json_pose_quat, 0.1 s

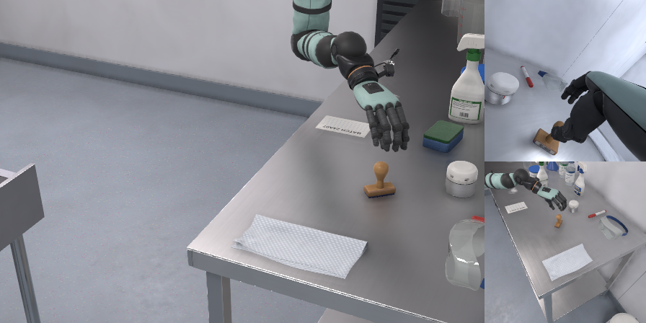R 307 294 111, 29 30 -91, 65 64 42, 56, tips 15 12 125, 24 82 126, 5 82 125, -14 82 122, -36 83 110. Base. Camera 1666 658 861, -77 -40 -50, -45 89 -2
{"arm": {"position": [0.307, 0.294, 0.111], "rotation": [0.079, 0.376, 0.902, 0.198], "gripper": 0.056, "thumb": [0.015, 0.012, 0.125], "index": [0.024, 0.082, 0.126], "middle": [0.005, 0.082, 0.125], "ring": [-0.014, 0.082, 0.122], "little": [-0.036, 0.083, 0.110]}, "base": [0.000, 0.000, 0.000]}

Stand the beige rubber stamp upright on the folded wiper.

{"arm": {"position": [0.321, 0.281, 0.086], "rotation": [0.083, 0.391, 0.895, 0.197], "gripper": 0.050, "thumb": [0.015, 0.013, 0.125], "index": [0.024, 0.081, 0.126], "middle": [0.005, 0.081, 0.125], "ring": [-0.014, 0.081, 0.122], "little": [-0.036, 0.082, 0.110]}}
